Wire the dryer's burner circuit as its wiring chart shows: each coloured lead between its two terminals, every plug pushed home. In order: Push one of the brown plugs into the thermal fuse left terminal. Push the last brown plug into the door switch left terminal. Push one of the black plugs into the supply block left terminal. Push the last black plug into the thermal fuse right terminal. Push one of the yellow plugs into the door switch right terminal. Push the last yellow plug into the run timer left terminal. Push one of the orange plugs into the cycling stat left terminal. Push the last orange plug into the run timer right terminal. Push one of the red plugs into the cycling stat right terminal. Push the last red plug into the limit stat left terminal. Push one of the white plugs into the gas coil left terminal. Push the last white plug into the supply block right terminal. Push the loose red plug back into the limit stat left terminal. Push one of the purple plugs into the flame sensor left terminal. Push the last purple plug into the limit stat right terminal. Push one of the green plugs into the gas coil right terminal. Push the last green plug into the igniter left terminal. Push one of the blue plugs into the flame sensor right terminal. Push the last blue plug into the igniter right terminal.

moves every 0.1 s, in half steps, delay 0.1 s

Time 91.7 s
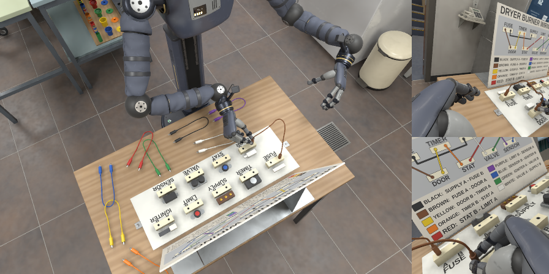C563 R530771383578551464463492408000t516538624i516558627m506545564r490543557l478541551e429731400 L593749420424559473473509596096t515512623i521394624m504394625r487393622l472396602e582744520

hold
Rt501512496i502488496m500500499r500500499
R500504500t501514495i502486495
R500506500t502515494i503484494e495510509
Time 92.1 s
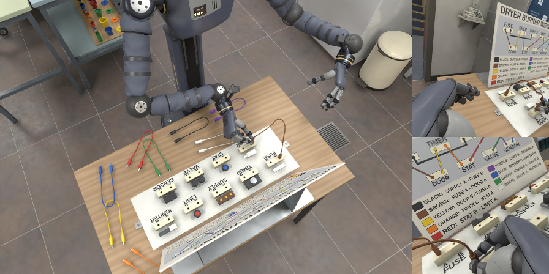C563 R530771383578551464463492408000t516538624i516558627m506545563r490542556l478541551e429731400 L593749420424559473473509596096t515512623i521394624m504394625r487393622l472396602e582744520

Rt501514495i502486495r499501499
Rt501515495i503485495
Rt501516494i503483494
Rt501518493i503481493
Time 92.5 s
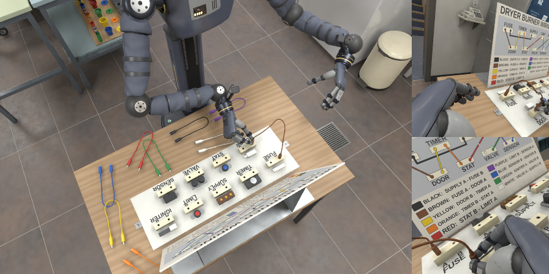C563 R530771383578551464463492408000t516539624i516558627m506545563r490543556l478541551e429732401 L593749420424559473473509596096t515512623i521394624m504394625r487393622l472396602e582744520

Rt501519492i503480492
hold
R498506501t501518493e497508508
R498510501t500512496i500485495
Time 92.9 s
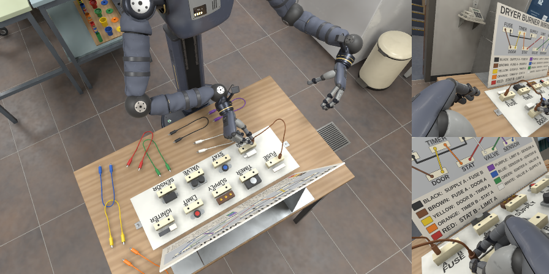C563 R530772383578551464463492408000t517539624i519558627m506545563r489543556l478541551e428733401 L593749420424559473473509596096t515512623i521394624m504394625r487393622l472396602e582744520

R499512498t500514495i500483494e493516514
R499514498500500500500t500516494i501482493
R499516498t500518493i503480493e494516516
R504510498t500507497i502488495
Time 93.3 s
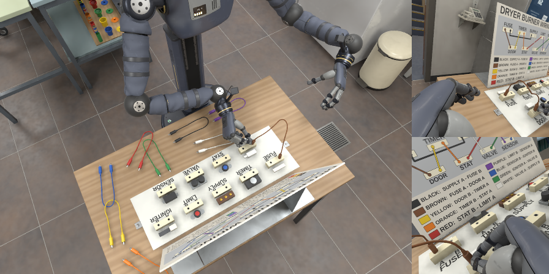C563 R529774383578551464462492408000t517544623i517552625m506545563r489543556l478541551e427735404 L593749420424559473473509596096t515512623i521394624m504394625r487393622l472396602e582744520

Rt499502499i501493498m500500502r500499502l500500501
Rm500499503r500499503l501499502
Rm500499504r500499504l501499503
Rm500499503r500499503
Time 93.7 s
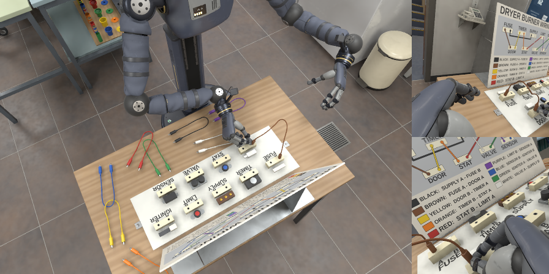C563 R529774383578551464462492408000t516542623i517552626m506544566r490542559l479541553e426736404 L593749420424559473473509596096t515512623i521394624m504394625r487393622l472396602e582744520

Rm500500502
Rt499499500i500499499m500500503r500500502l500500502
Rt499492501i499507500m500500505r500498503
Rt499487501i498512500m500500506r500498504
Rt499487501i498512500l500500502
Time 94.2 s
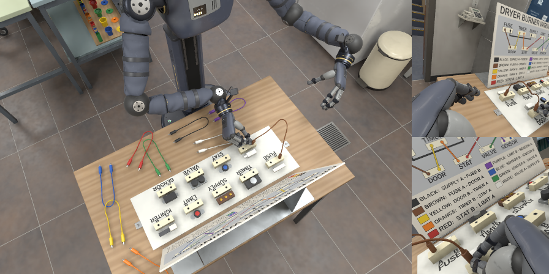C563 R529774383578551464462492408000t515538624i516555625m506543571r490540562l478540556e427736404 L593749420424559473473509596096t515512623i521394624m504394625r487393622l472396602e582744520

Ri499509500r500500502
Rt500497500i500503500r500501502l500500502
hold
Rt500501500
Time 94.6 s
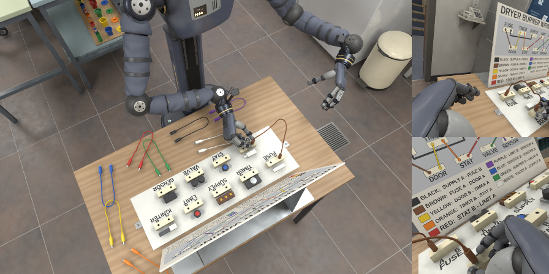C563 R529774383578551464463492408011t515528624i515565625m506544574r490540566l478540558e427736404 L593749420424559473473509596096t515512623i521394624m504394625r487393622l472396602e582744520

Rl500499501
hold
R500500500
hold
Re498506505
R501496502
R502492504e494510510
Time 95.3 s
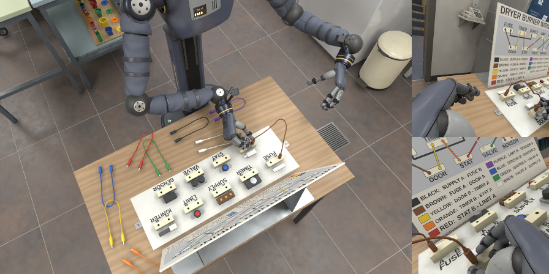C563 R529774383578551464462492408010t515529624i515565625m506544574r490540566l478539559e426737405 L593749420424559473473509596096t515512623i521394624m504394625r487393622l472396602e582744520

R501490502
R499492503e493508512
R498494501
hold
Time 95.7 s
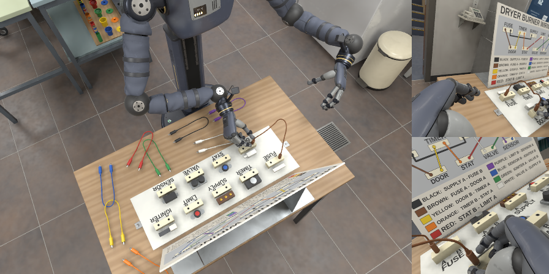C563 R530773383578551464463492408010t515529624i515565625m506544574r490540566l478539559e425738407 L594749419424559473473509596096t515512623i521394624m504394625r487393622l472396602e582743520

hold
hold
R502494499
R505488496e498506505
R506484495
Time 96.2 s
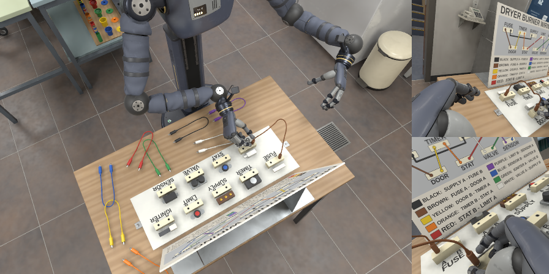C563 R530772383578551464463492408010t515529624i515565625m506544574r490540566l478539559e425739408 L593749420424559473473509596096t515512623i521394624m504394625r487393622l472396602e582744520

R506486495e500510509
R506486495
R507490497
R505492497
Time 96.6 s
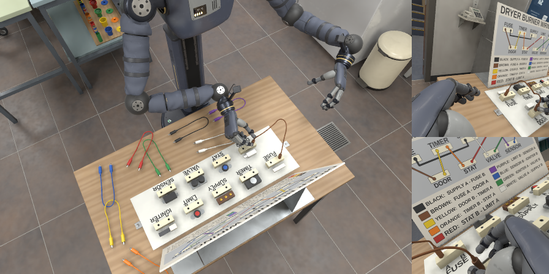C563 R531768382578551464463492408010t515529624i515565625m506544574r490540566l478539559e426740408 L593749420424559473473509596096t515512623i521394624m504394625r487393622l472396602e582744520

hold
hold
R500500500
R502500499
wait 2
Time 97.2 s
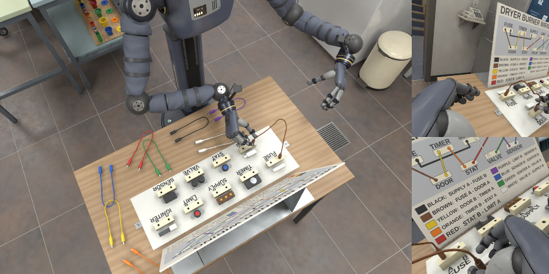C563 R532768382578551464463492408010t515529624i515565625m506544574r490540566l478539559e426740408 L594749420424559473473509596096t515512623i521394624m504394625r487393622l472396602e582744520

hold
Rt500504500i500496500
hold
Rt500504500i500495500
Rt500504500i500495500
Ri501495500
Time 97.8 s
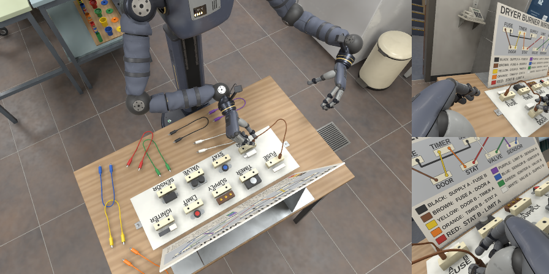C563 R532768382578551464463492408004t515533624i515560625m506544574r490540566l478539559e426740408 L593749420424559473473509596096t515512623i521394624m504394625r487393622l472396602e582744520

Rt500504500i501495500
Rt500504500i501495500
Rt500504500i501495500
Rt500501500i500496500
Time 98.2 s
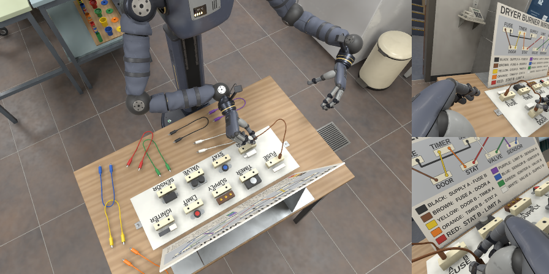C563 R532768382578551464463492408000t515536625i516555626m506544574r490540566l478539559e426740408 L593749420424559473473509596096t515512623i521394624m504394625r487393622l472396602e582744520

Rt500505498i500494497m500500499r500500499l501500499
Rt500506498i501494497m500500497r500500497l501500497
Rt500509497i501492497
Rt500508498m500500497r500500497
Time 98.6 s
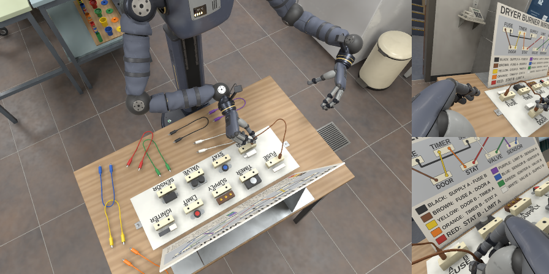C563 R532768382578551464463492408000t516538624i517551624m506544572r490540564l479539557e426740408 L593749420424559473473509596096t515512623i521394624m504394625r487393622l472396602e582744520

Rt499504499i500497499m500500497r500500497l500500498
Ri500498500m500500497
Rr500501498l500501498
Rl500501499
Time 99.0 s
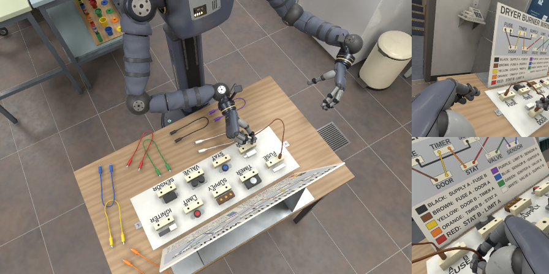C563 R532768382578551464463492408000t516540624i517551625m506544568r490540561l479540555e426740408 L593749420424559473473509596096t515512623i521394624m504394625r487393622l472396602e582744520

hold
R503502496i501496498
hold
hold
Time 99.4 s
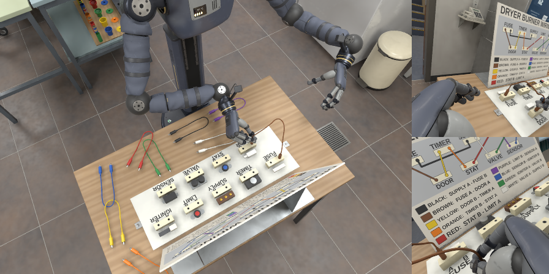C563 R532768381578551464462492408000t516540624i517550625m506544568r490541560l478541554e427740408 L593749420424559473473509596096t515512623i521394624m504394625r487393622l472396602e582744520

Ri500497499l500500501
Rt500504499i500496499
Rt500505499i501495499m500500499r500501499l501500500
R500502500t500506498i501494498m500500498r500501498l501500499
R499506498t500507498i501493497m500500497r500501498l500501498
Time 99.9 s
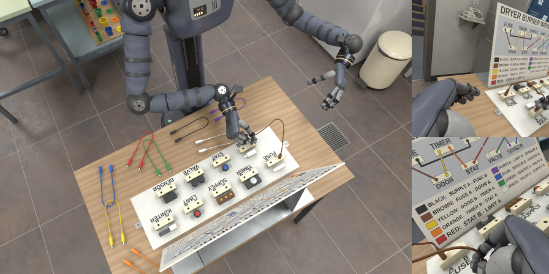C563 R532768381578551464462492408000t515540624i517550625m506544567r490542560l479541555e427740408 L593749420424559473473509596096t515512623i521394624m504394625r487393622l472396602e582744520

R500508500t500506498i501494498r500501498
R500510500t500503499i501497499r500500499l500500499e500508509
Rm500500501r500500501l501499501
R500504500m500500502r500499502
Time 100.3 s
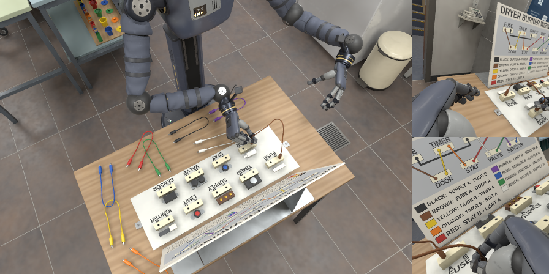C563 R533770381578551464463492408000t516540624i517550625m506544565r490542558l478541553e427741409 L594749420424559473473509596096t515512623i521394624m504394625r487393622l472396602e582744520

Rt500505499
hold
Ri500496499
Rt500502499i500498499
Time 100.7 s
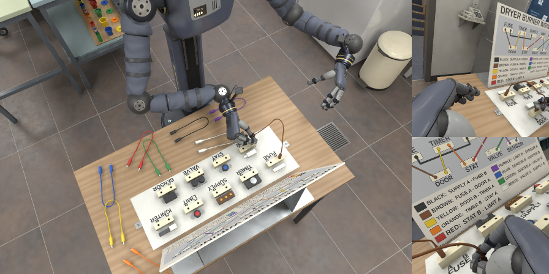C563 R533770381578551464463492408000t516540624i517551625m506544567r490541560l479540554e427741410 L593749420424559473473509596096t515512623i521394624m504394625r487393622l472396602e582744520

Rt500499500i500499500
Rt500498500i500501500
Rt500498499i500505500
Rt500497499i499508501
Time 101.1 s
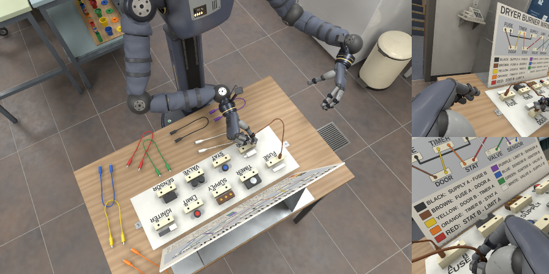C563 R533770381578551464463492408000t516537625i517550625m506544567r490541560l479540554e427741410 L593749420424559473473509596096t515512623i521394624m504394625r487393622l472396602e582744520

Rt500493500i499513500m500500502r500500501l500500501
Rt500492500i498517499m500500504r500500502l500499502
Rt500495501i499511499m500500505r500500503
Ri499504500m500500505r500500503l500500502
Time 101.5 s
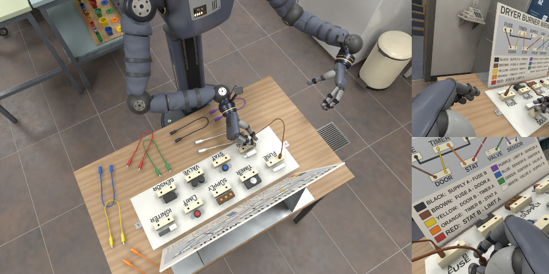C563 R533770381578551464463492408009t516530624i516565625m507544571r490541562l479540556e427741410 L593749420424559473473509596096t515512623i521394624m504394625r487393622l472396602e582744520

Rm500500502l500500502
Rm500500502r500500502
Rl500500502
Rr500500502
Rr500499501
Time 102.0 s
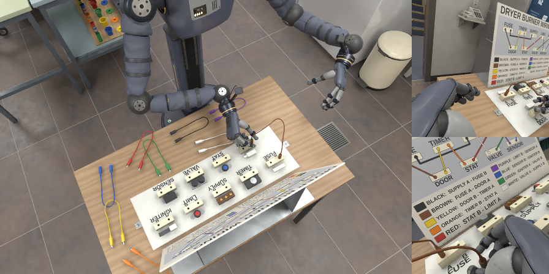C563 R533770381578551464463492408009t516529625i515564626m507544574r490541565l479540559e427741410 L593749420424559473473509596096t515512623i521394624m504394625r487393622l472396602e582744520

Rr500499501l500499501
R496500500
R492502502
R488504503
R487504506
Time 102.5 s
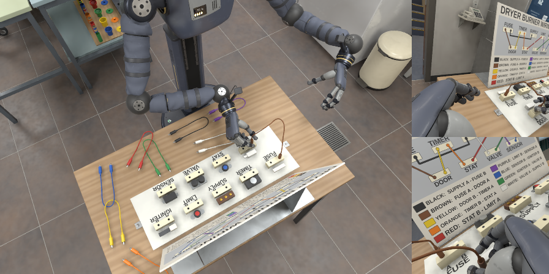C563 R532770381578551464462492408009t516529625i515564626m507544574r490540566l478539560e425741410 L594749420424559473473509596096t515512623i521394624m504394625r487393622l472396602e582744520

R489502505
R495500503
hold
hold
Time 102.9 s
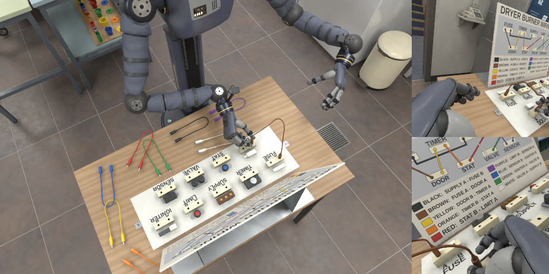C563 R530771382578551464463492408009t516529625i515564626m507544574r490540566l478539560e424741410 L594749420424559473473509596096t515512623i521394624m504394625r487393622l472396602e582744520

R501500502
R502500504
hold
R501500502
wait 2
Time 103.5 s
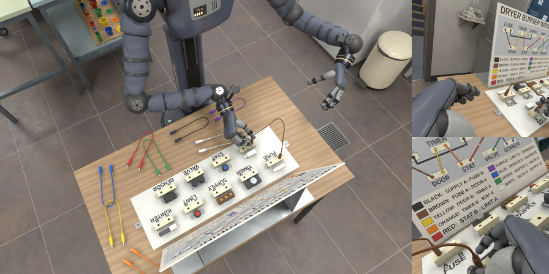C563 R530771382578551464463492408009t516529625i515564626m507544574r490540566l478539560e424741410 L593749420424559473473509596096t515512623i521394624m504394625r487393622l472396602e582744520

Rt499506500i500495500
Ri500494500
Rt500506500i501494500
Rt500506500i501494500
Rt500503499i500498499
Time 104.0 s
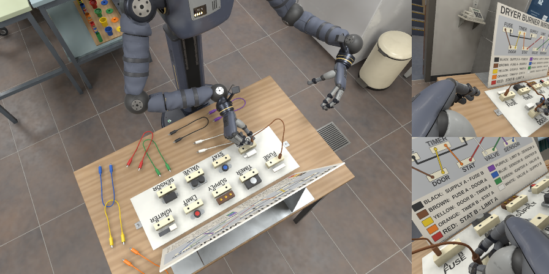C563 R530771383578551464463492408001t515535625i516559626m507544574r490540566l478539560e424741410 L593749420424559473473509596096t515512623i521394624m504394625r487393622l472396602e582744520

Rt501506498i501494498m500500499r500500499l500500499
Rt501510496i502490496m500500497r500500497l501500497
hold
Rm500500497r500500497l501501497
